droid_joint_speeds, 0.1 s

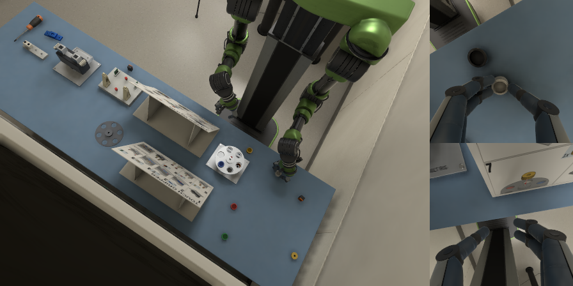R joints -14 -25 140 38 -98 120, 286 -101 91, 0 0 -100, -9 -100 0, 41, tips 0 -29 146, 12 29 146, -12 29 146. L joints 2 -18 124 -33 -83 -125, 376 290 26, 0 0 -100, 52 86 0, 22, tips 0 19 146, 12 -19 147, -12 -20 147. Torso joints 639. Base. Camera 904 68 1328, -34 -10 -93, -54 84 11

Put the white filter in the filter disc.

[0.00, 0.00, 0.00, 0.00, 0.00, 0.00, 0.68, 0.000, 0.000, 0.000, 0.000, 0.000, 0.000, 0.000, 0.000, 0.000, -0.46, 0.28, 0.11, -0.03, -0.38, -0.13, 0.94, 0.000, 0.000, 0.000, 0.000, 0.000, 0.000, 0.000, 0.000, 0.000, 0.000, 0.000, 0.000, 0.00]
